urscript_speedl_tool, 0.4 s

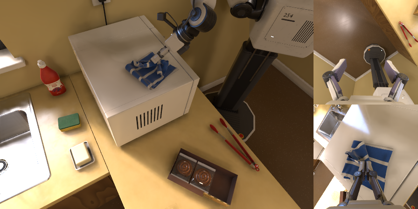R 16 512 545, -62 78 1, 38 29 88, 3. L 767 444 276, 0 100 0, -96 0 27, 96. Camera 844, 3 84 55, 100 -4 0

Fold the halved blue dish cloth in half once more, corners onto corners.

speedl(in_tool([-0.005, 0.012, -0.006, -0.23, 0.09, 0.45]), a=5) # right
rq_move(241) # right
speedl(in_tool([0.000, 0.000, 0.000, 0.00, 0.00, 0.00]), a=5) # left
rq_move(0) # left
